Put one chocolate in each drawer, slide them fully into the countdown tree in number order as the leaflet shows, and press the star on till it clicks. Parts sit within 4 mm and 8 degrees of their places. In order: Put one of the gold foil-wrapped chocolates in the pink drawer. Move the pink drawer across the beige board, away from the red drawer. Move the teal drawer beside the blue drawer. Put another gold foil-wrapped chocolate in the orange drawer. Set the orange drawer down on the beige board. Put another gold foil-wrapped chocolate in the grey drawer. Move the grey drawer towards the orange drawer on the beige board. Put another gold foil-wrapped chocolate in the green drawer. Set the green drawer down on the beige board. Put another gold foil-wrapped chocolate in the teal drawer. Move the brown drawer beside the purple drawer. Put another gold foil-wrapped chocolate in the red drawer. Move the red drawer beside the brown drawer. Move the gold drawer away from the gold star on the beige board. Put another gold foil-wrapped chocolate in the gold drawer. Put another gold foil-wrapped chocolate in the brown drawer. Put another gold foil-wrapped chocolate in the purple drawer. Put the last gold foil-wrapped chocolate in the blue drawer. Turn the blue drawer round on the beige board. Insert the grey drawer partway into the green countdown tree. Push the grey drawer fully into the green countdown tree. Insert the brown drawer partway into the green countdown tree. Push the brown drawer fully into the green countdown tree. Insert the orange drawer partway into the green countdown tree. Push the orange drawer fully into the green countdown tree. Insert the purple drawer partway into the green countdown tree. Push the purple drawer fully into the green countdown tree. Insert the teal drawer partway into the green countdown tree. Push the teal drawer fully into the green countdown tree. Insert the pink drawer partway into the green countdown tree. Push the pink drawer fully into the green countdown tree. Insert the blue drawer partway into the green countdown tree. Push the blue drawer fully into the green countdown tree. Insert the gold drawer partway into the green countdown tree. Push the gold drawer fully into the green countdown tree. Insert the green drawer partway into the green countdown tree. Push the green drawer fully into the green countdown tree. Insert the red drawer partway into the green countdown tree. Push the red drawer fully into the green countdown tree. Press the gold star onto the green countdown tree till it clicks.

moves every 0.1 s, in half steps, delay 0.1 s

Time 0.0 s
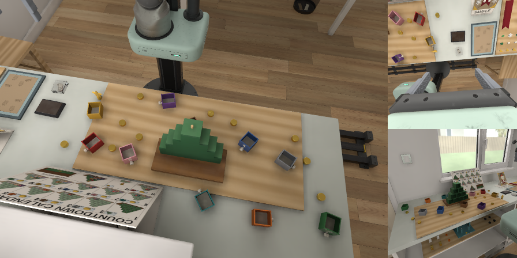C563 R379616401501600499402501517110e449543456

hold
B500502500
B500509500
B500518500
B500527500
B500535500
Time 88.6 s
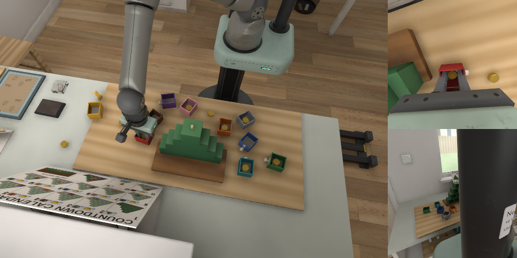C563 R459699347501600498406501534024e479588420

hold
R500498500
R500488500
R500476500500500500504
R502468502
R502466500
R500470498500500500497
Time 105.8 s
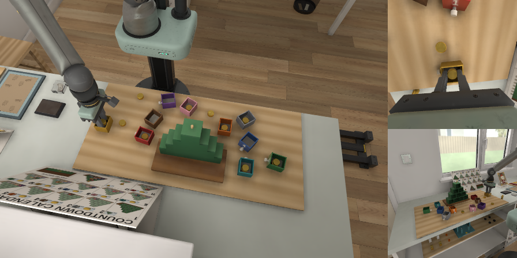C563 R420696361500600495484495401023e383582426

R500512500
R500510500502500500500
R500506500
R500504500
hold
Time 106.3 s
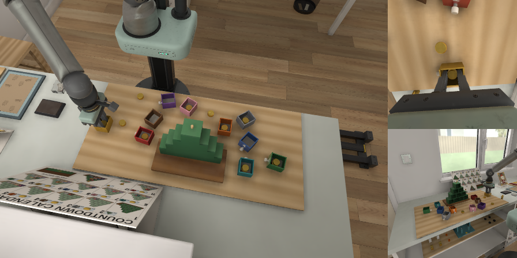C563 R420698361501600501484501401023e382585423

hold
hold
R500500500500500500514
hold
R500494500500500500496
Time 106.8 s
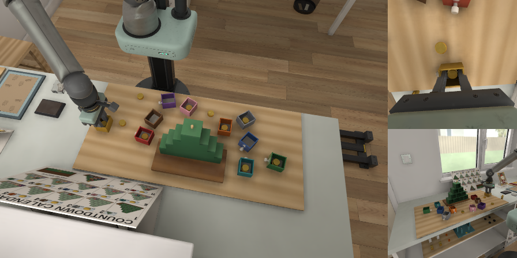C563 R420699361501600500484501401029e383585423

R500482500e497496510
R500472500
R500468500
R500468500
R500474500
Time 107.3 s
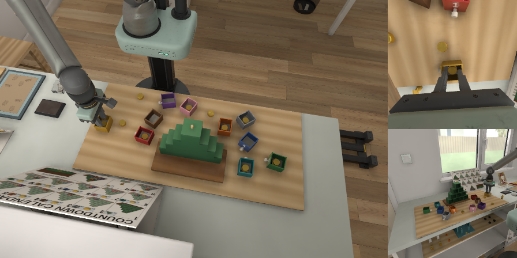C563 R420692361501600500484501401025e383583426

R500484502
hold
hold
hold
R518488502500508500519
R538480504500518500500
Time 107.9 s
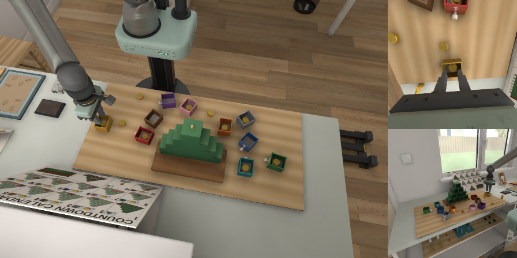C563 R421689361501600501483501402025e384580428

R562496508500530500500
R575520509500540500500e538490461
R560534508500534500500e528504461
R530538505500520500500e517510470
R512524503500508498500e508506485
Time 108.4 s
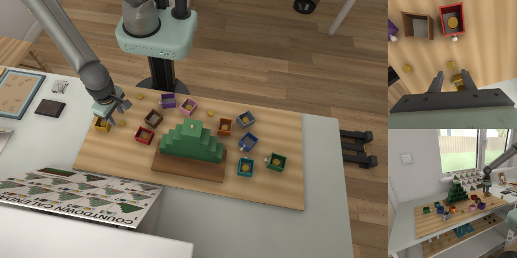C563 R436692363501600500456500410044e393578419

R504506500500502498500e502502496
hold
hold
R500514500
R500528500
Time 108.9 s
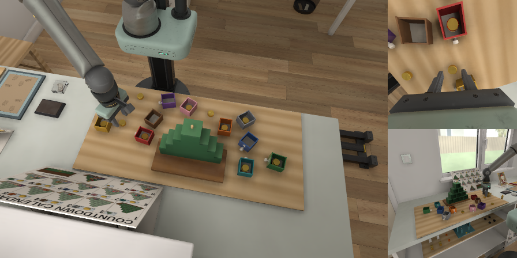C563 R437694363502600500454501411044e393578419

R500528498
R500518500
R500510500
hold
hold
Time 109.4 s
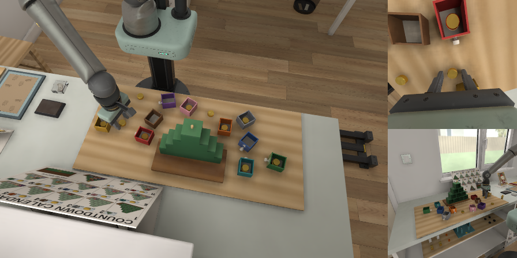C563 R437700363502600500454501411044e393581416

hold
R500500500500500500474
hold
hold
hold
R510486501498502502500
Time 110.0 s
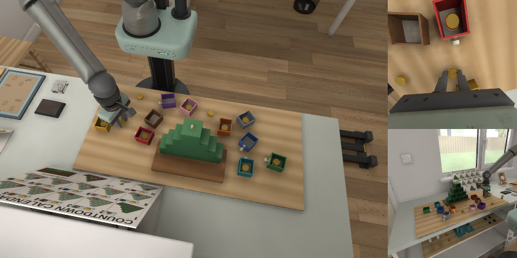C563 R437700363502600500454501411023e393581416

R528464503494506503500
R554450505489510505500e543454510
R580448506487516509500e568448503
R594456507489514509500e579454492
R596466509493508505500e570470485
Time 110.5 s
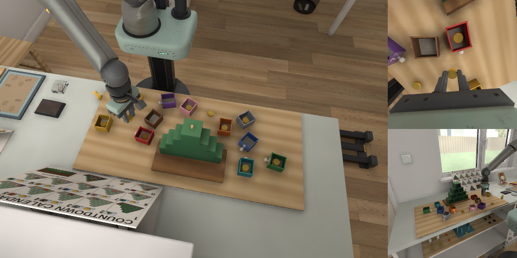C563 R451689364496600492446491416023e408569417

R576488507
R550512503
R526520503
R510512501
hold
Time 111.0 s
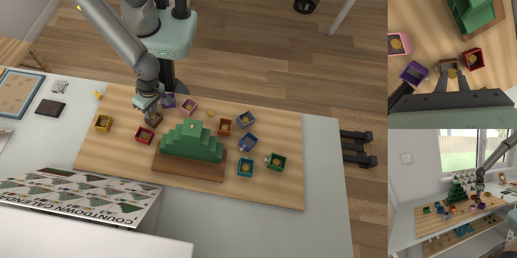C563 R466689365494599490444489418023e416569411

hold
hold
R498502500
R498506500
R500508500
R502508502
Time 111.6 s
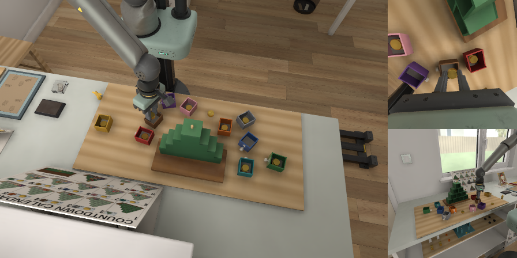C563 R466690365495599490444489418023e416570411

R504508504
R505508507
R503508506
R504508504
R504510504
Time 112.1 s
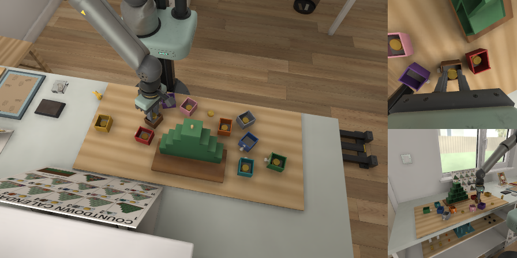C563 R467692367494599490444489418023e417570409

R504510504
R504508504502502498500
R502508502507500495500
R500510500509500493500
R500512500509500493500
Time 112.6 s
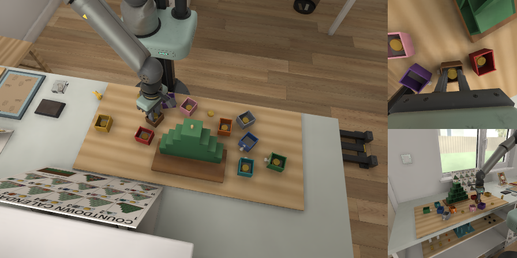C563 R468695368496600492444492418023e416572408

R502512500511500493500
R500512500509500495500
R500512500
R500510502
hold
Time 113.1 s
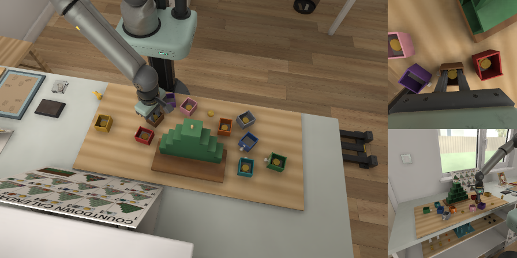C563 R468698368501600500444500417023e412578405

R500502500
hold
R500500500
R500500500500500500514
hold
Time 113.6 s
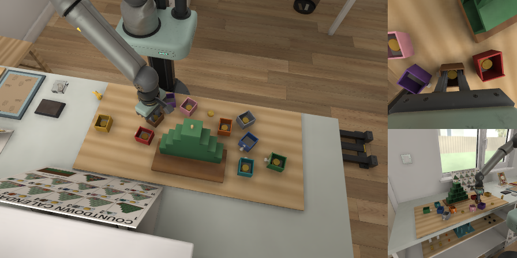C563 R468699368501600500444500417024e412578405

R500498500500500500496
R498488500
R498478502e491492513
R500470502
R500466500
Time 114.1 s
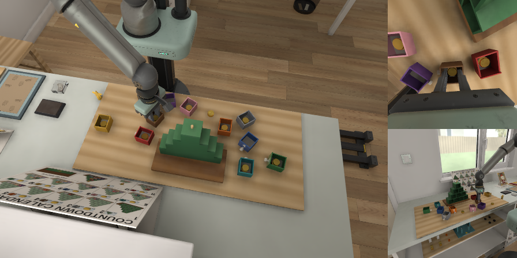C563 R468695368501600500444500417025e411576406

R500470498
R500480498
R502490500
hold
hold
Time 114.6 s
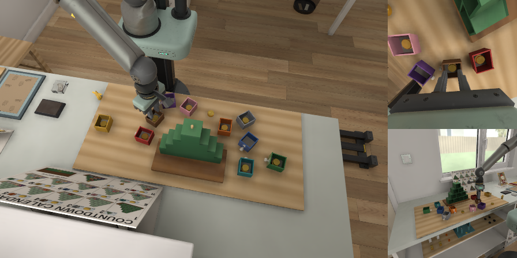C563 R468689368501600500444500417025e411573410

hold
R484494523500516500519
R469488545500534500500
R458494564500552500500
R453506572500566498500e507454557
R452512576500570498500e511458553
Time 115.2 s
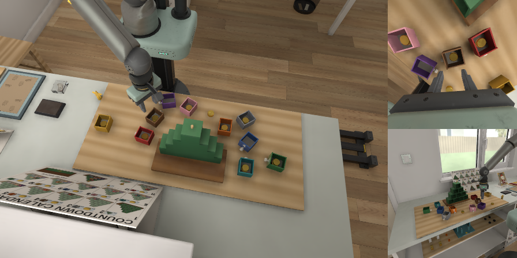C563 R461688378501600499421500439044e411563422

R455518572502566500500e520464544
R467524555502550500500e518480524
R476526538500532500500e512492505
R488516519500514500500e506498499
hold
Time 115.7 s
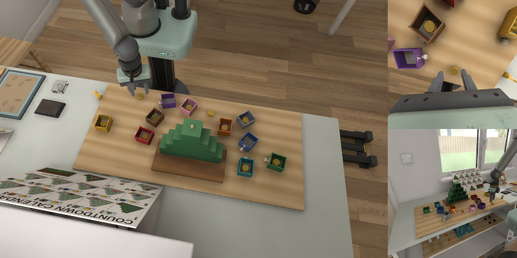C563 R451694393501600499402501480044e415558428

hold
hold
R498516500
R498530500
R500528498
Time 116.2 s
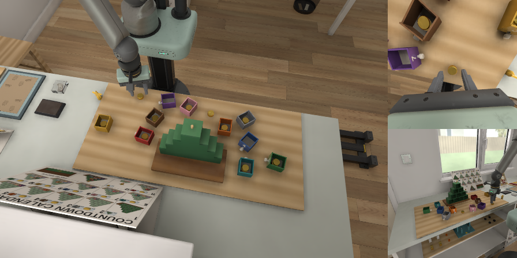C563 R451698393501600499402501482044e416560424

R500518500
R500510500
hold
hold
hold
R500500500500500500475
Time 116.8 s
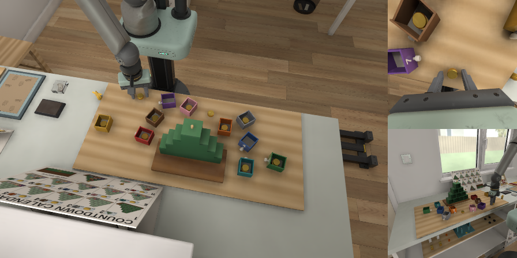C563 R451700393501600499402501482044e417561422

hold
hold
hold
R508486499
R525466494500500500494
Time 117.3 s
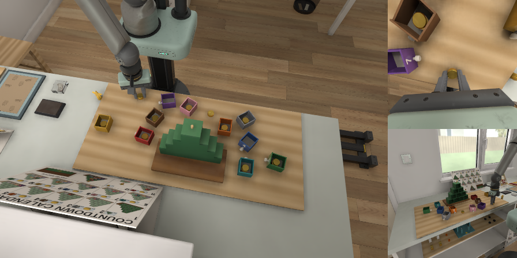C563 R451700393501600499402501482023e417561422

R549452489500502498500
R580452482503502494500
R598460479503502488500e507504489
R601470478504502484500e503514474
R582488482501502486500e505518468
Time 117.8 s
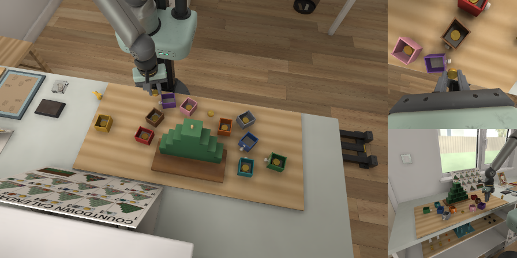C563 R470688389507600500402507483023e420558424

R557508488501502490500
R531516493
hold
hold
hold
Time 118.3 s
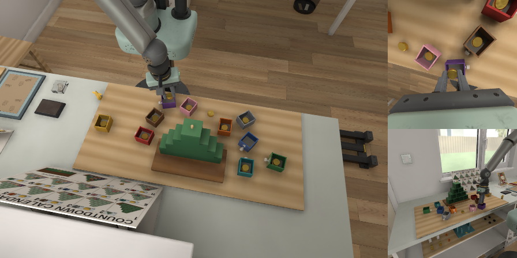C563 R481689387513599501402513485023e422562417

R500500500
hold
R500504500
R500508500
R498510500
R496510500
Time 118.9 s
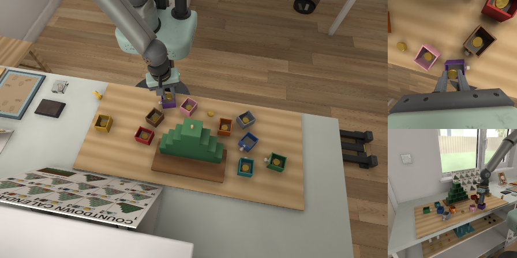C563 R481690387513599501402513484023e422563416

R494508499
R494508497
R494508497
R494508497
R492508499
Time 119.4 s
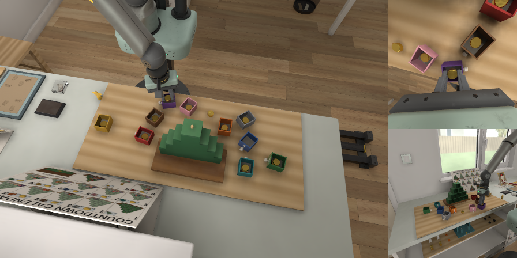C563 R479693386513599501402513484023e422564415

R492508501
R496510502500500504500
R500510500499500510500
R500510498497500514500
R498510500497500514500
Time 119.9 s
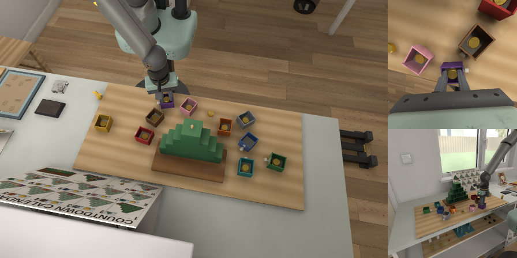C563 R478695386508600500402508484023e425564414

R500510500499500512500
R500510500499500508500
R500512500
R500510500
hold
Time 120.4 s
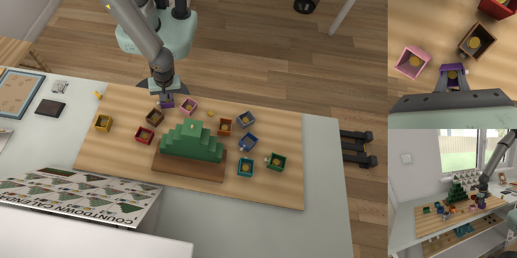C563 R478699386501600499401500484023e432564411

hold
hold
R500500504
hold
R500498502
hold
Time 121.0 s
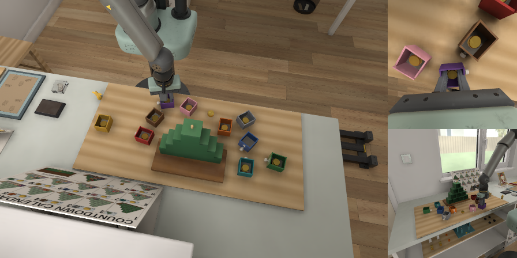C563 R478699386501600499401500484023e433564411

hold
hold
R500500500500500500515
hold
R500494500
R500484500500500500496
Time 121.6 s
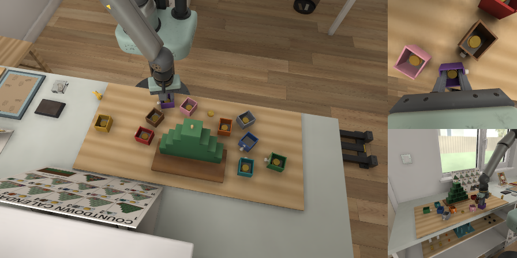C563 R478699387501600499401500484029e433564411

R500474500
R500468500
R500470502
R500474500
R500484500
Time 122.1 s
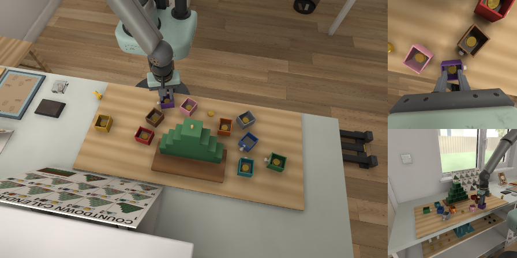C563 R478692387501600499401500484025e431560417

hold
hold
hold
R523492492500492500519e499508490
R550484485500482500500
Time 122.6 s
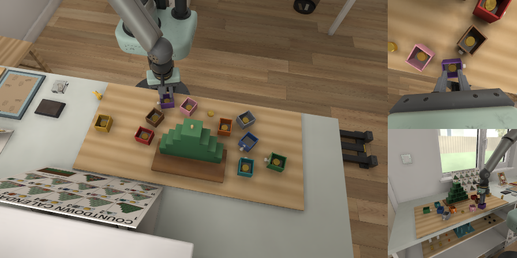C563 R479689387501600499401500484026e430559418

R579488478500470500500
R599494473500458500500
R609500470500450500500e540548438
R611504471500448498500e545556434
R605514472500454498500e554556441
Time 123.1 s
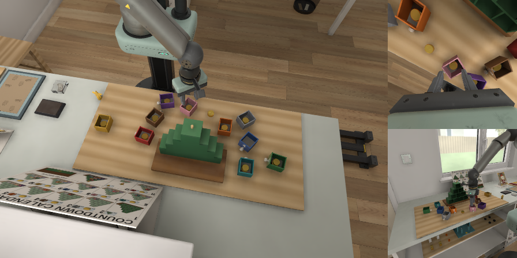C563 R507687379501600500417501445044e440571403

R593522475500462500500e557554449
R562528482498476500500e544544464
R533530489498488500500
R513518495
hold
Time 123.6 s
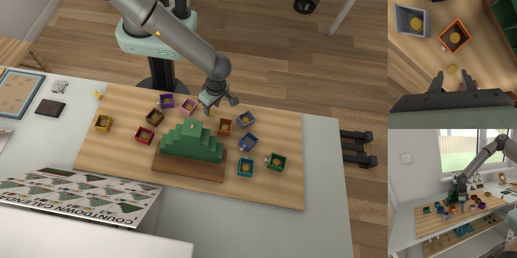C563 R522694375501600500430501429044e450581394

R500500500
hold
R500502500
R498514500
R498528500
R498528500
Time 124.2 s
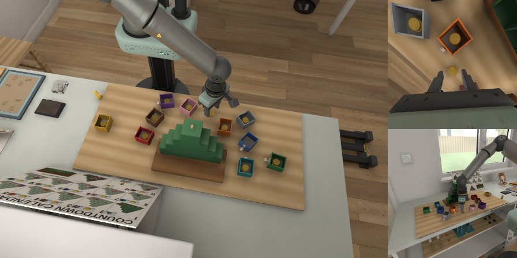C563 R522696375501600500430501429044e451582394

R498520500
R500510500
R500504500
hold
hold
R500500500500500500474
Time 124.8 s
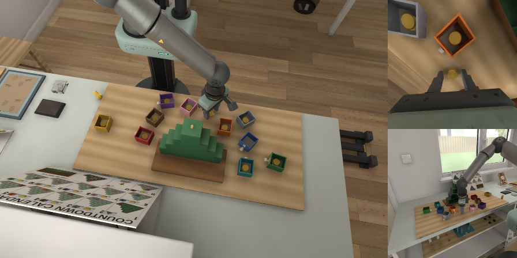C563 R522700375501600500430501429044e452584392

hold
hold
hold
R502486500
R502460498
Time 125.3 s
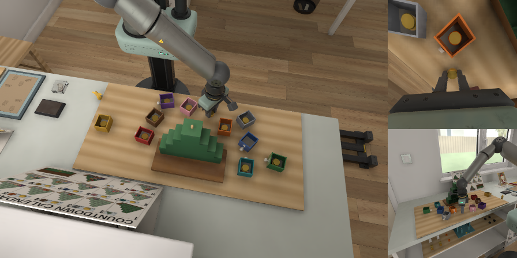C563 R522699375501600500430501429023e452583392

R512438485502500498500e483484510
R529430467504498496500e488498501
R549446447505498494500e507520487
R565474434507498495500
R575496427507498493500
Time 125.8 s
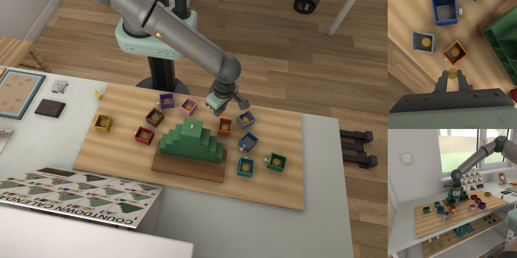C563 R532684364505600504431506428023e453586391

R582504426507498493500
R583508434505498492500
R580512443503498494500e570572481
R565516456
R543522470
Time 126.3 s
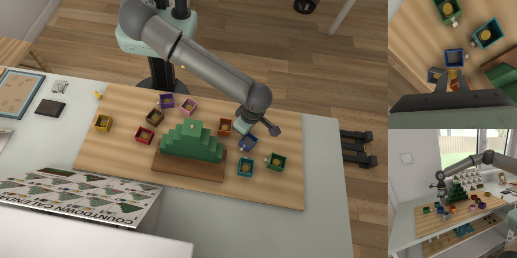C563 R552686348510599509433513427023e468602385

R524518484
R509510493
R500502498500500500500
R500500500
hold
hold
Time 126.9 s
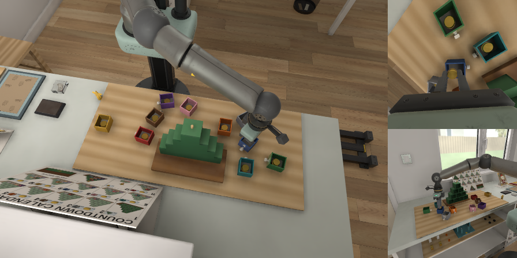C563 R556689345510599509433513427023e475608385

R500502500
R500506500
R498508500
R496508498
R496508496
R497508494
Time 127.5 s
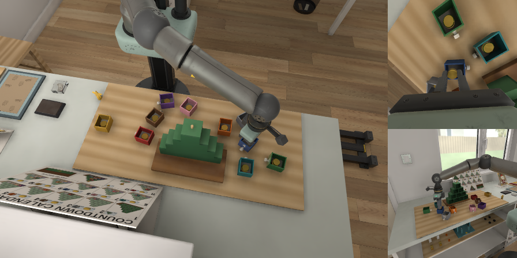C563 R556691345510599509433513427023e475609384

R494508495
R494508495
R494508495
R495508493
R496508496498500502500
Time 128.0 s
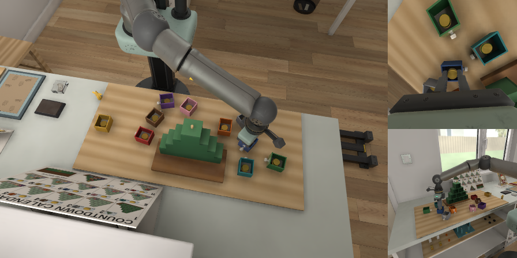C563 R554693343510599509433513427023e474611384

R498510498493500505500
R500512500491500507500
R500512500491500509500
R500510500491500509500
R500510498491500507500
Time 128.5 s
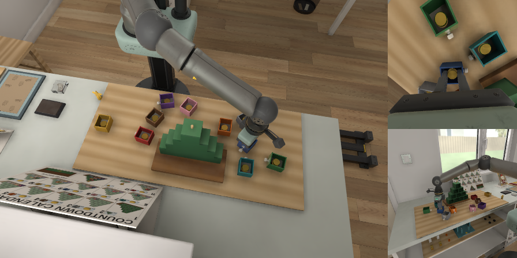C563 R554696343505600503432506427023e477610385

R500510498
R500510500
hold
R500502500
hold
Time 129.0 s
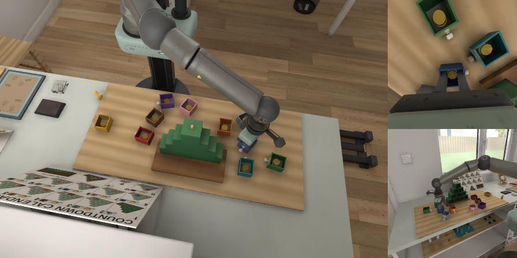C563 R554699343501600500432501427023e479610385

hold
R500500500500500500515
R500500500500500500507
hold
hold
R500496500500508500500
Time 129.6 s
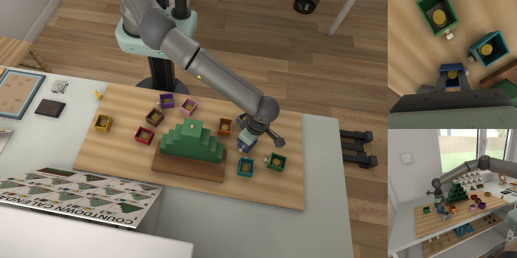C563 R554699343501600499432501427027e479610385

R500490500500524500500
R502484500500540500500
R504482500500552500500e504490504
R506486501500558500500
R510492501500560500500
